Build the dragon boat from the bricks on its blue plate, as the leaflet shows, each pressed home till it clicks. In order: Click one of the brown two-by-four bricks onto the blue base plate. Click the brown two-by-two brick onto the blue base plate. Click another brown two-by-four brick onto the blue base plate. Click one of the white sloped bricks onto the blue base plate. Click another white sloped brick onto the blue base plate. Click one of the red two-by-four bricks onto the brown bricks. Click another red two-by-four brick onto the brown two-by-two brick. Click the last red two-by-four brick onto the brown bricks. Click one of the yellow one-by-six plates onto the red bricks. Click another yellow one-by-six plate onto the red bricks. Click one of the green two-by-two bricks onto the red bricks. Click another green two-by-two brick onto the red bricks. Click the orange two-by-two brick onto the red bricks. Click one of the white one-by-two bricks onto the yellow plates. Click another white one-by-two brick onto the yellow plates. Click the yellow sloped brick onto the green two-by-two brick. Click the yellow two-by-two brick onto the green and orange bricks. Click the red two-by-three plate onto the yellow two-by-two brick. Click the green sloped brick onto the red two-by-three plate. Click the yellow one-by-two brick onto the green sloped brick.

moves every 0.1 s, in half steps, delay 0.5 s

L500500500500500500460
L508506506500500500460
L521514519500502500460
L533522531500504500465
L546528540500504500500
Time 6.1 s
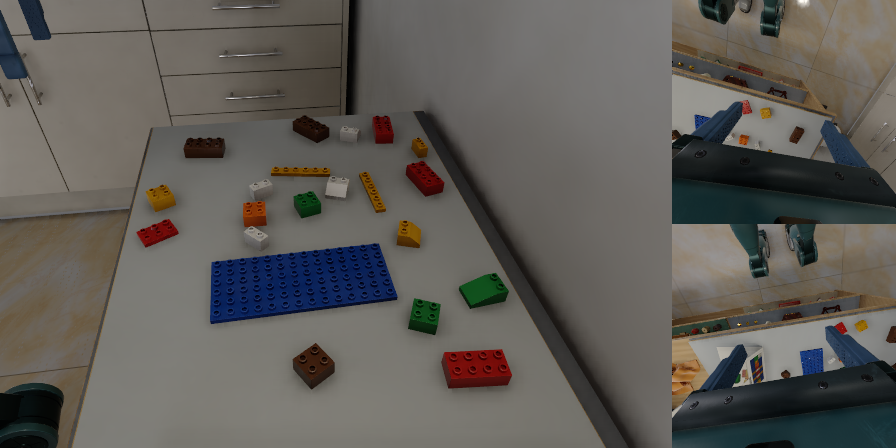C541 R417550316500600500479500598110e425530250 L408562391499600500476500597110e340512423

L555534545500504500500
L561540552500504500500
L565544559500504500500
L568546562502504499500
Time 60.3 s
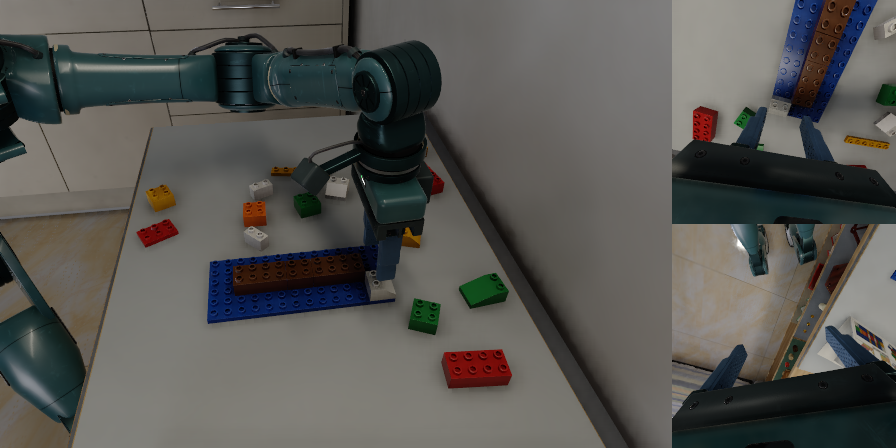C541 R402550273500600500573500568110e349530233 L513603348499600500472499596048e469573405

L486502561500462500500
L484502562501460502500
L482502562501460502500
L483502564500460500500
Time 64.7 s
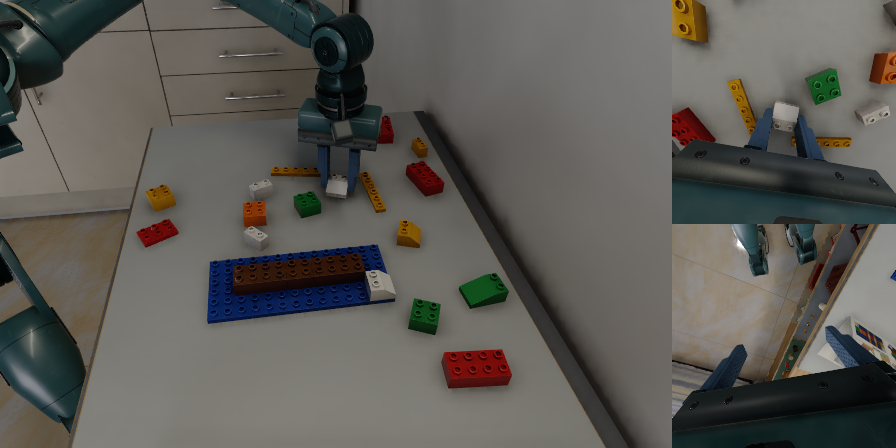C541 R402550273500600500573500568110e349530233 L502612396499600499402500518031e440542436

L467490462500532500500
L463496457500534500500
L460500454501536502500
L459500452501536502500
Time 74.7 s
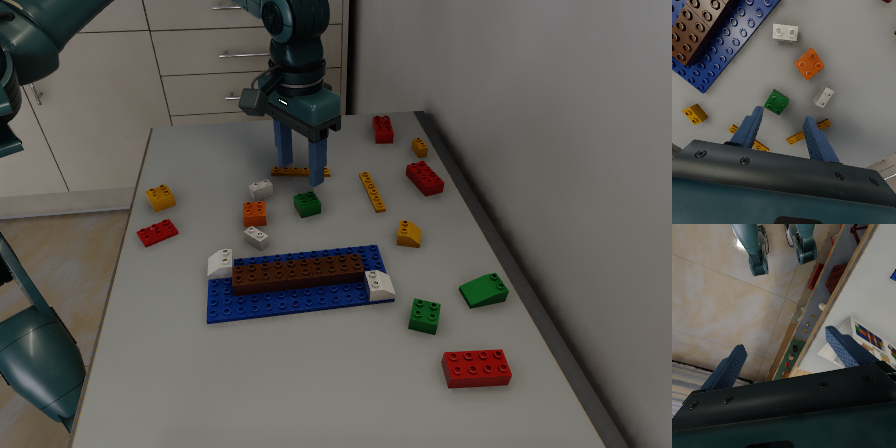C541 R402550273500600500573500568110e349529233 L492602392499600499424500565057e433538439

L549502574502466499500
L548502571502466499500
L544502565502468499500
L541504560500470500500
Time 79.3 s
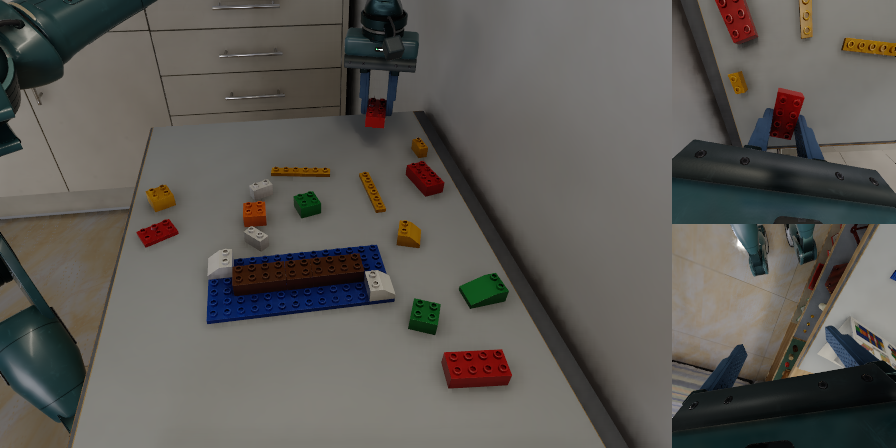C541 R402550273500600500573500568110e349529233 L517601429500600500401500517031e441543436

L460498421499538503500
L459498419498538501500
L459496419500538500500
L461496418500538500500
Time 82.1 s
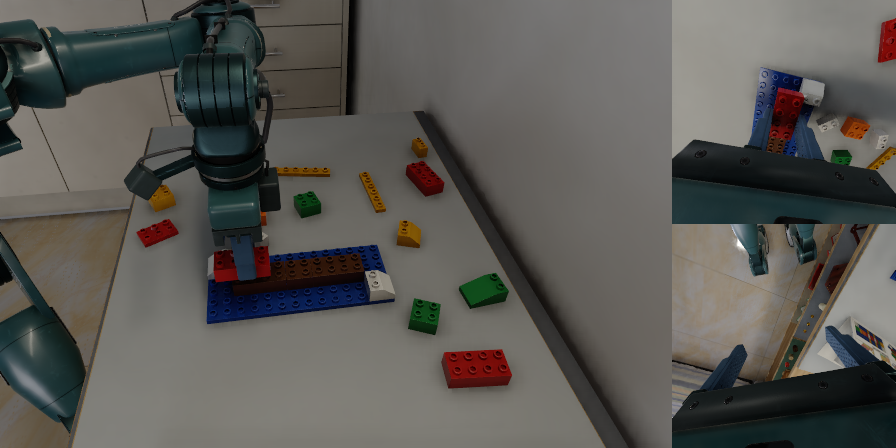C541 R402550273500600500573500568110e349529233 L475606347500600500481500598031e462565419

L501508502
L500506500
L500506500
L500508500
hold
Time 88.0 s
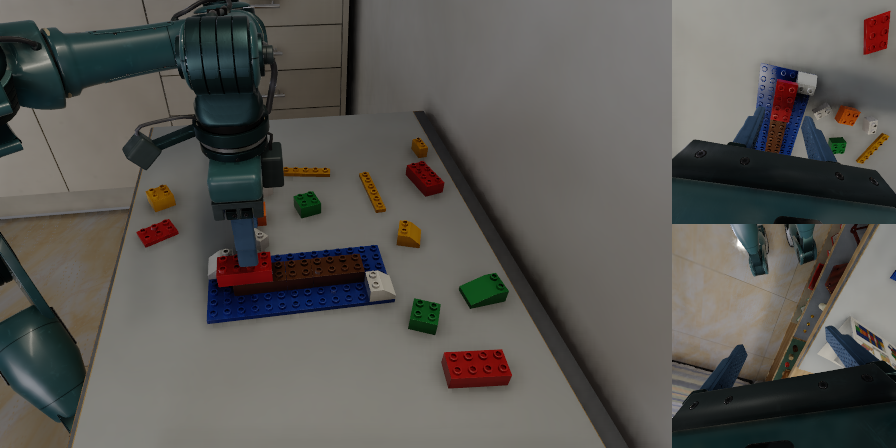C541 R402550273500600500573500568110e349529233 L478599349499600500488500599055e462564419

L562504560499538498500
L565504563500538500500
L569504564500538500500e492498507
L569504564502540499500
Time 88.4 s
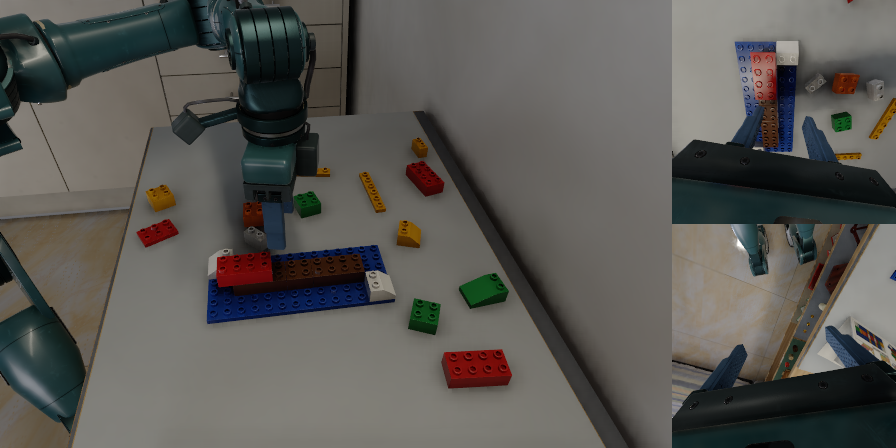C541 R402550273500600500573500568110e349529233 L488599358499600500510500599055e457558425

L569502564501540497500
L567502562501540497500
L565504563502540499500
L564506561500540500500
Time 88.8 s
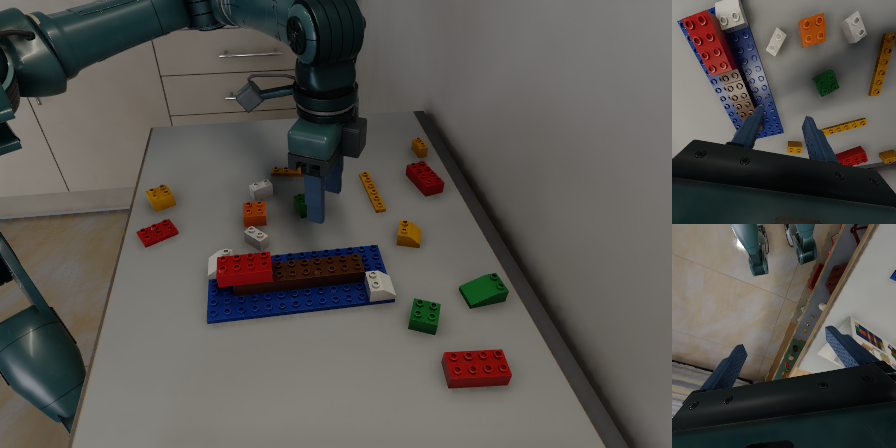C541 R402550273500600500573500568110e349530233 L502600370499600500536501593055e454554428

L563506557500538500500
L562508554501536497500
L558512549501534497500
L552514544502532499500e526528469
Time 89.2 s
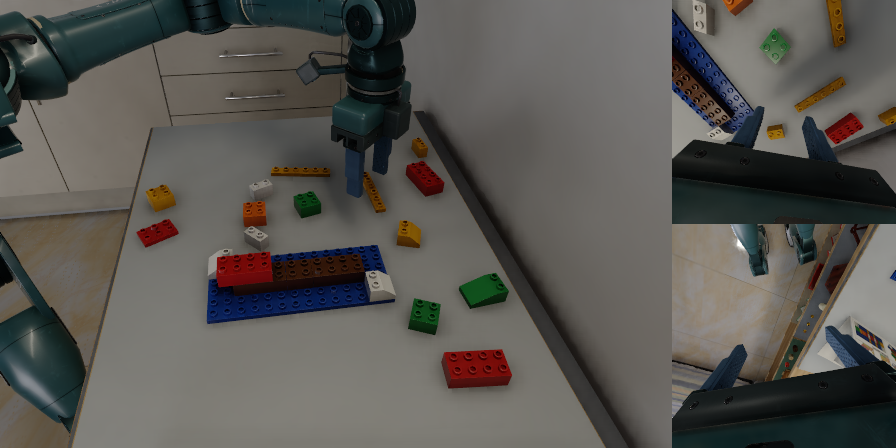C541 R402550273500600500573500568110e349530233 L516600384499600501561500579055e455556427

L546514540502530499500
L538514532502528499500
L529516524500524500500
L517508513499514498500
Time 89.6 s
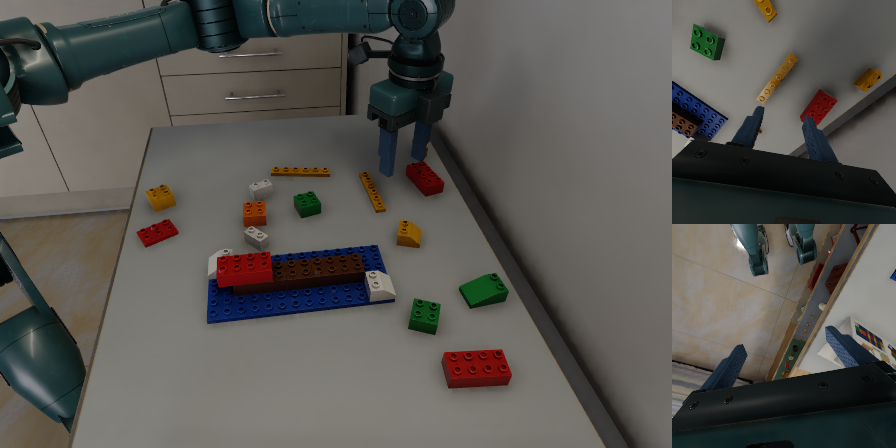C541 R402550273500600500573500568110e349530233 L529602395500600500580500560055e459562422

L508502504
hold
hold
hold
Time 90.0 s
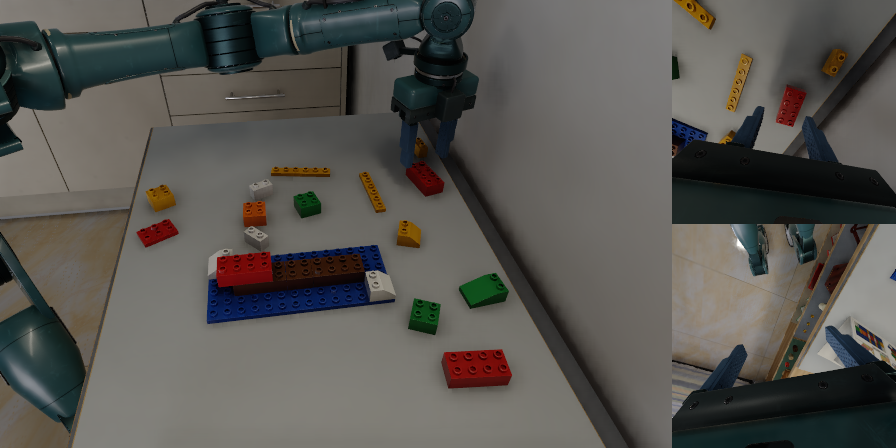C541 R402550273500600500573500568110e349529233 L537605402499600500590501543055e464567415

hold
L497508499
L496520499500502500500
L498530501
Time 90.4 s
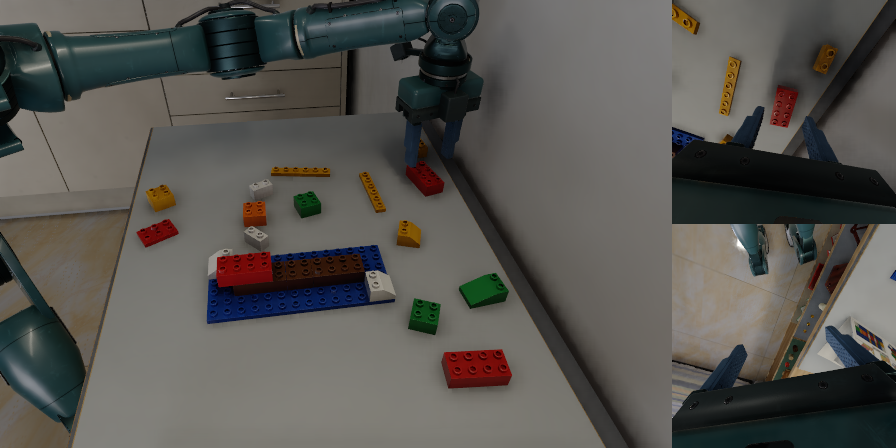C541 R402550273500600500573500568110e349529233 L538605403500600500591500541055e465567415

L499532503
L501532502
L500526500
L499516498
hold
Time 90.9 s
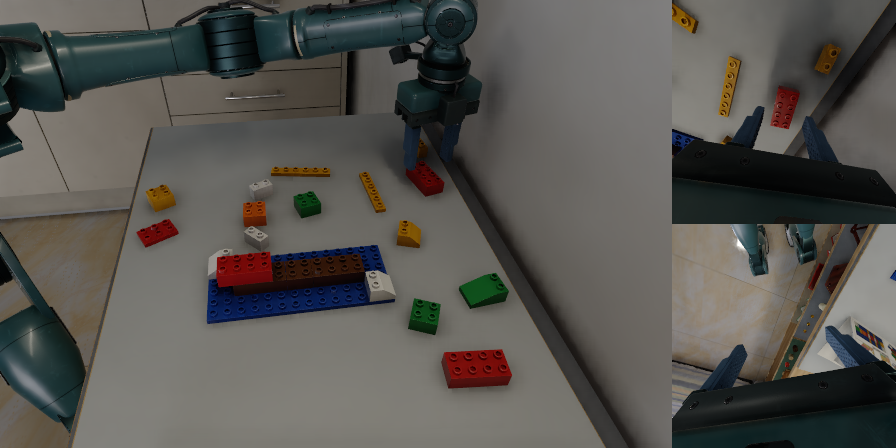C541 R402550273500600500573500568110e349529233 L537608403500600501591500541055e464567416

hold
L500500500500500500467
hold
hold
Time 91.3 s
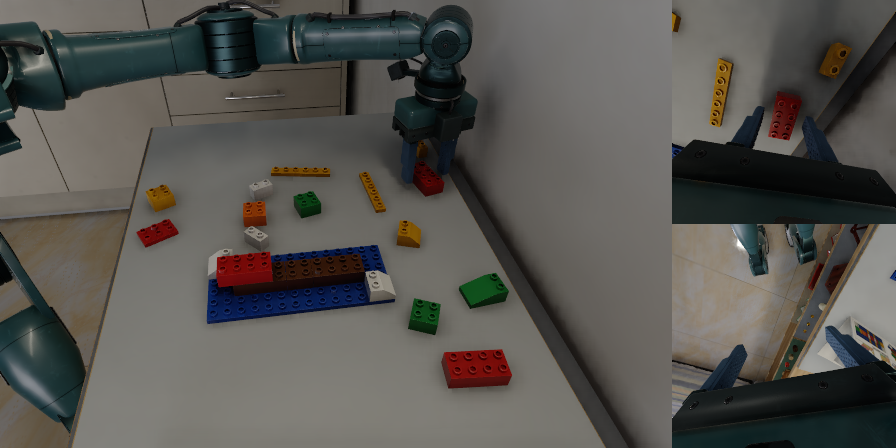C541 R402550273500600500573500568110e349529233 L537614403500600501591500541055e463567417

hold
hold
hold
hold
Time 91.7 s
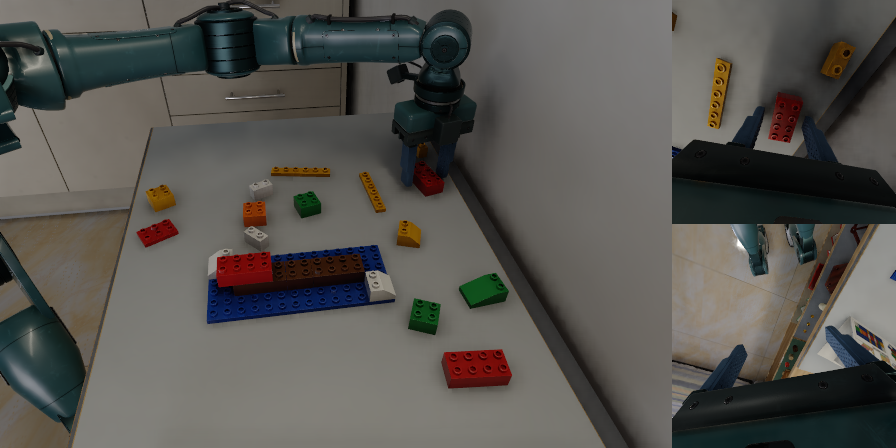C541 R402550273500600500573500568110e349529233 L537614403500600501591500541045e463567417

hold
L500488500
L500476500
L500466500500498500500
L499464498500496500500
L494460494500488500500
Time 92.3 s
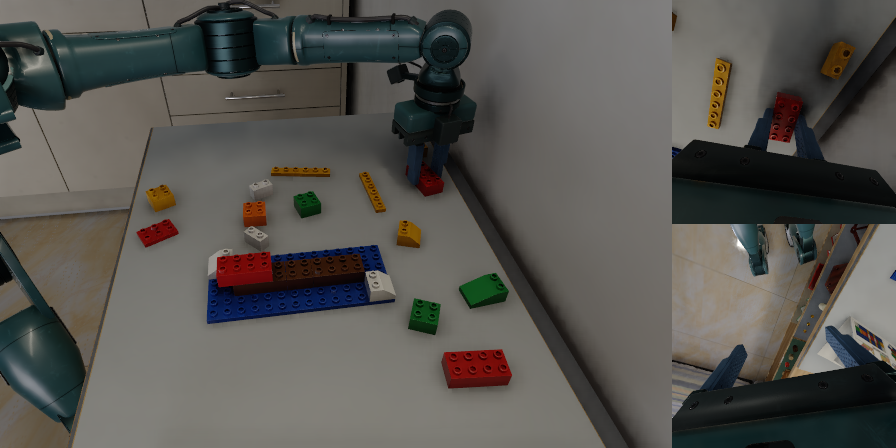C541 R402550273500600500573500568110e349529233 L537614403500600501591500541031e463567417

L488460489500480500500
L478466478500472500500
L471480463501470502500
L464490455501468502500
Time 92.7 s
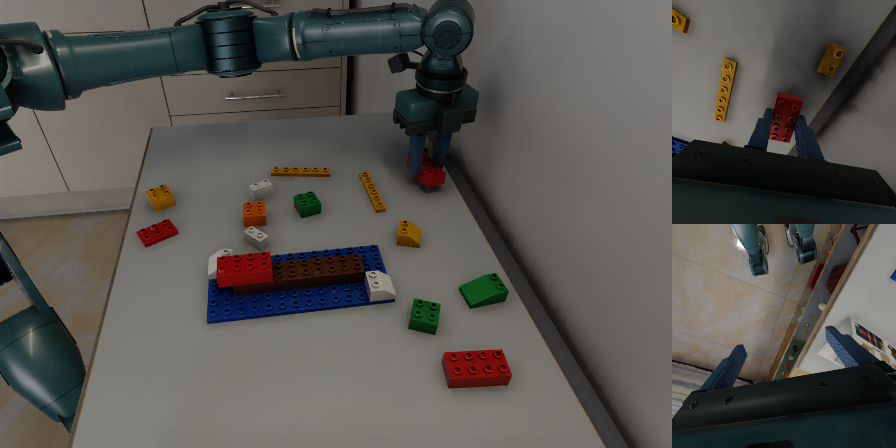C541 R402550273500600500573500568110e349529233 L537608403500600500591500542031e464567416

L459496450500466500500
L456496449498464501500
L456496447498462501500
L457496447498460501500
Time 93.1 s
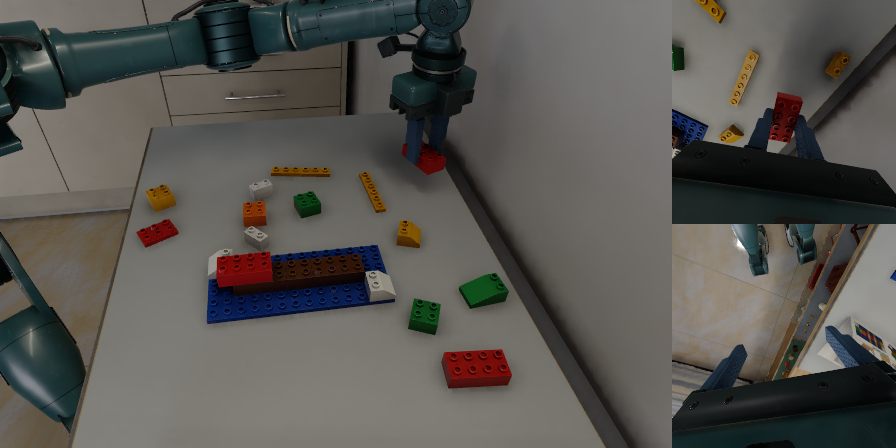C541 R402550273500600500573500568110e349529233 L533602398500600501582499558031e462564419

L457496447498460501500
L455496445499460503500
L455496445501460502500
L452496444500460500500
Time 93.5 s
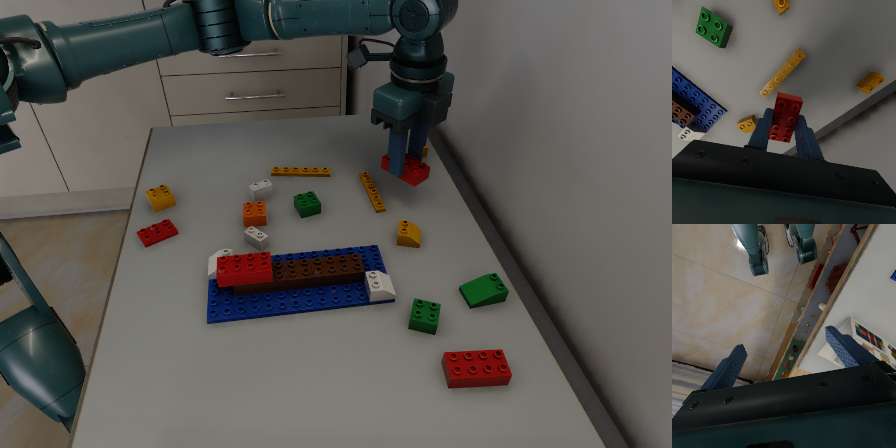C541 R402550273500600500573500568110e349529233 L524601388500600501564499576031e459560423

L452496444500460500500
L454496448498462501500
L456496447498462501500
L457496451498464501500
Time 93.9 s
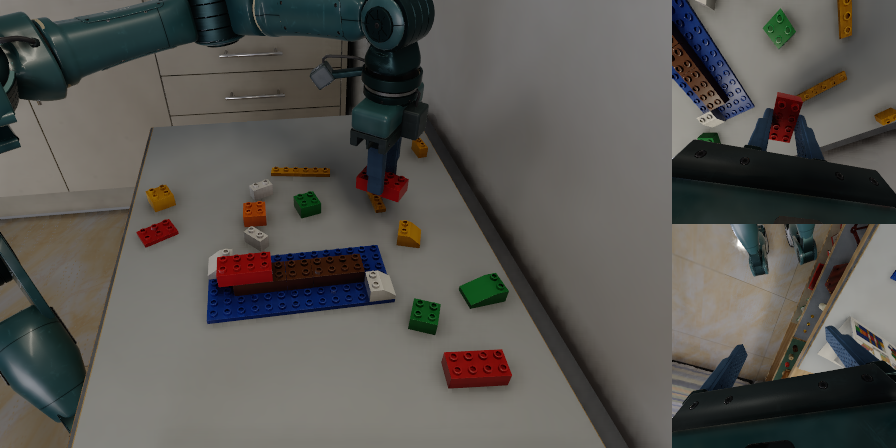C541 R402550273500600500573500568110e349529233 L515600377499600501540499592031e458558424

L459496450500466500500
L461496452500468500500
L462496455500472500500
L466498459501476502500
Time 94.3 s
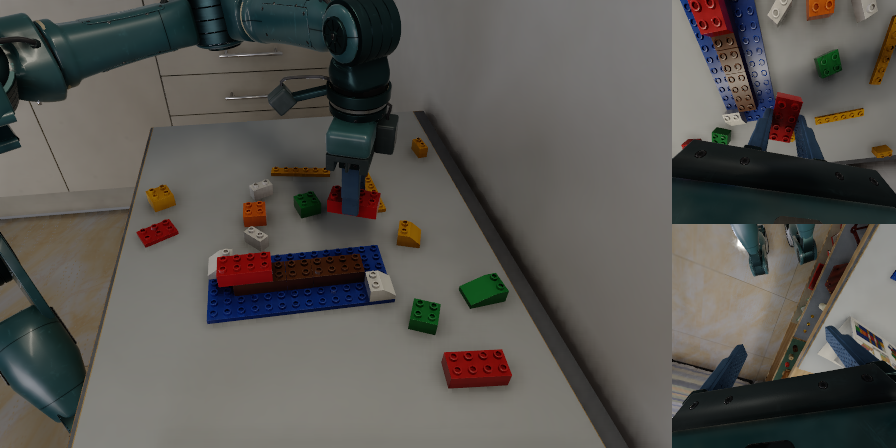C541 R402550273500600500573500568110e349529233 L505599366500600501513500599031e459560423

L469504464499482503500
L478516471498490501500
L484524482500496500500
L492528490
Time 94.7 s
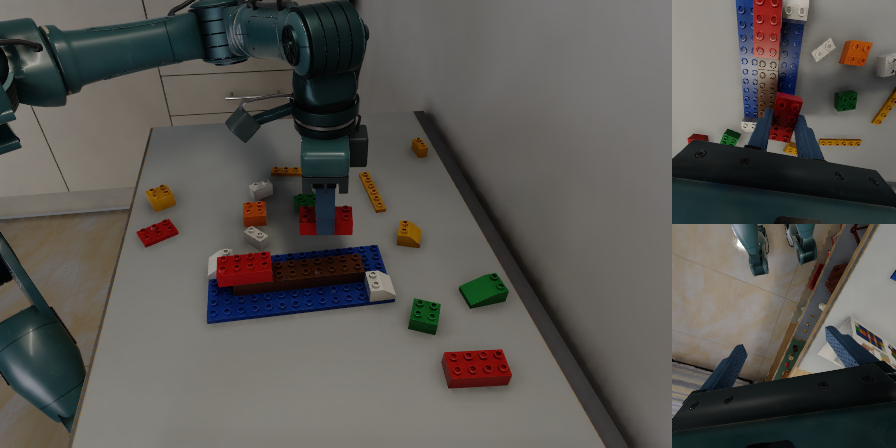C541 R402550273500600500573500568110e349529233 L496598356500600501490499600031e462565419

L499526496
L500520500
L500512500
L503508501
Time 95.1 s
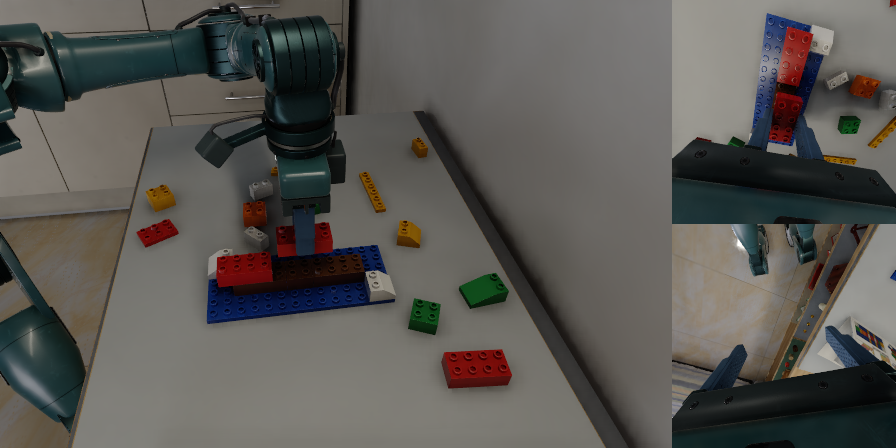C541 R402550273500600500573500568110e349529233 L491601350499600500482500598031e464568416

L503504501
hold
hold
L496504499
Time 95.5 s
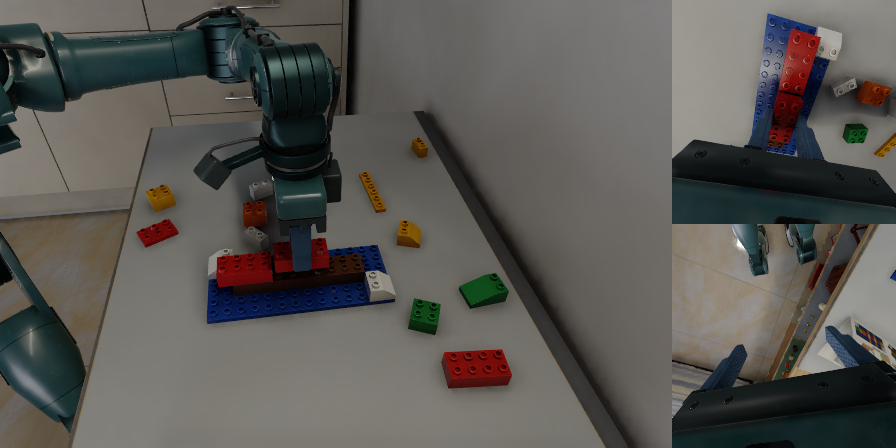C541 R402550273500600500573500568110e349529233 L491605349499600500482499598031e463568416

L493506498
L493506498
L496504499
L498506501
L500506500
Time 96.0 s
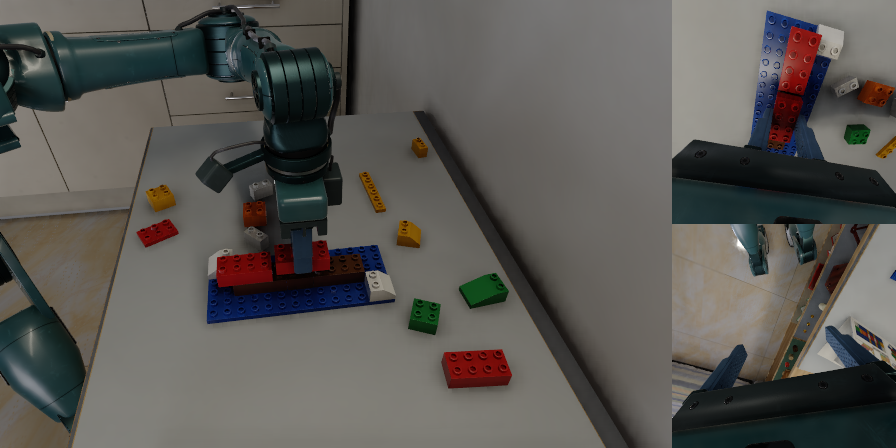C541 R402550273500600500573500568110e349529233 L491606349499600500482500598031e463568417

L500508500
L498510501
hold
hold
